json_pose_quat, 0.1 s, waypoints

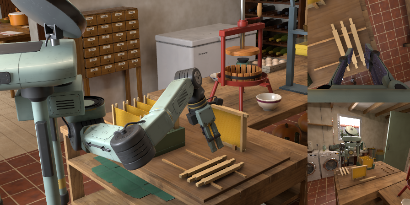R 642 -57 968, 33 1 -94, 20 -98 6, 33. Base. Camera 242 -1408 1583, 14 94 -31, 99 -16 -5
{"arm": {"position": [0.642, -0.057, 0.968], "rotation": [0.012, 0.981, 0.103, 0.166], "gripper": 0.033}, "base": [0.000, 0.000, 0.000]}

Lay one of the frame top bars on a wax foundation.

{"arm": {"position": [0.630, 0.006, 0.931], "rotation": [-0.024, 0.965, 0.226, 0.133]}}
